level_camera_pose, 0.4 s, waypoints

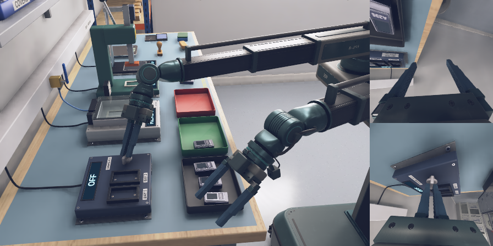R -181 569 755, -26 76 -59, 92 1 -40, 8. L 48 540 512, -68 64 -35, 46 0 -89, 80. Camera 638, -1 53 85, 100 2 0
R455642439474576441592501460008 L512635378432564465546500411080

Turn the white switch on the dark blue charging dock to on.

R455642438456576452575501434000 L512635378432565466545500411080
